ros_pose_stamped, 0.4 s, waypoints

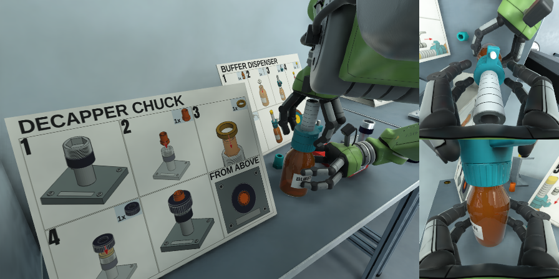R 373 -187 64, 45 87 -20, 89 -46 0, 61, tips 18 -39 147, 18 38 146, -18 38 146, -18 -39 145. L 374 -184 161, 0 1 -100, -100 -9 0, 62, tips 19 39 146, 18 -39 146, -18 -38 146, -18 38 146. Base. Camera 95 292 402, 71 -52 -46, -58 -82 3
right_pose: {position: {x: 0.3734, y: -0.1867, z: 0.0639}, orientation: {x: -0.662, y: -0.403, z: -0.538, w: 0.331}}
right_gripper: {position: 0.0611}
right_thumb: {thumb_x: 0.0179, thumb_y: -0.0392, thumb_z: 0.1466}
right_index: {index_x: 0.0184, index_y: 0.0380, index_z: 0.1464}
right_middle: {middle_x: -0.0184, middle_y: 0.0382, middle_z: 0.1464}
right_ring: {ring_x: -0.0184, ring_y: -0.0388, ring_z: 0.1455}
left_pose: {position: {x: 0.3739, y: -0.1838, z: 0.1613}, orientation: {x: -0.739, y: 0.674, z: 0.002, w: 0.002}}
left_gripper: {position: 0.0622}
left_thumb: {thumb_x: 0.0186, thumb_y: 0.0389, thumb_z: 0.1462}
left_index: {index_x: 0.0184, index_y: -0.0394, index_z: 0.1464}
left_middle: {middle_x: -0.0184, middle_y: -0.0378, middle_z: 0.1462}
left_ring: {ring_x: -0.0184, ring_y: 0.0384, ring_z: 0.1463}
base: {forward: 0.0000, left: 0.0000, turn_left: 0.000}

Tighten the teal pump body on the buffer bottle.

right_pose: {position: {x: 0.3735, y: -0.1871, z: 0.0633}, orientation: {x: -0.662, y: -0.403, z: -0.538, w: 0.329}}
right_gripper: {position: 0.0467}
right_thumb: {thumb_x: 0.0175, thumb_y: -0.0141, thumb_z: 0.1414}
right_index: {index_x: 0.0194, index_y: -0.0001, index_z: 0.1344}
right_middle: {middle_x: -0.0174, middle_y: 0.0002, middle_z: 0.1354}
right_ring: {ring_x: -0.0174, ring_y: -0.0009, ring_z: 0.1335}
left_pose: {position: {x: 0.3743, y: -0.1845, z: 0.1739}, orientation: {x: -0.739, y: 0.674, z: 0.002, w: 0.002}}
left_gripper: {position: 0.0666}
left_thumb: {thumb_x: 0.0181, thumb_y: 0.0418, thumb_z: 0.1465}
left_index: {index_x: 0.0184, index_y: -0.0412, index_z: 0.1464}
left_middle: {middle_x: -0.0184, middle_y: -0.0415, middle_z: 0.1461}
left_ring: {ring_x: -0.0184, ring_y: 0.0416, ring_z: 0.1462}
base: {forward: 0.0002, left: -0.0001, turn_left: 0.000}
